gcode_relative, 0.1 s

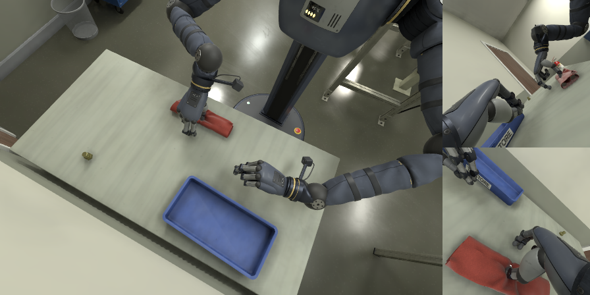R 509 -172 898, 2 1 -100, 100 7 2, 47, tips 15 16 125, 24 78 126, 6 78 125, -10 40 66, -21 39 60. L 577 27 932, 30 -77 -56, -4 57 -82, 0, tips 15 -43 125, 24 -50 125, 6 -49 125, -10 -41 62, -22 -40 56. Camera 756 48 1536, -33 -16 -93, -54 84 5

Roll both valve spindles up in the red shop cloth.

T1 G91 G1 X0.0 Y0.0 Z0.0 A0.0 B0.0 C0.0 S46.9
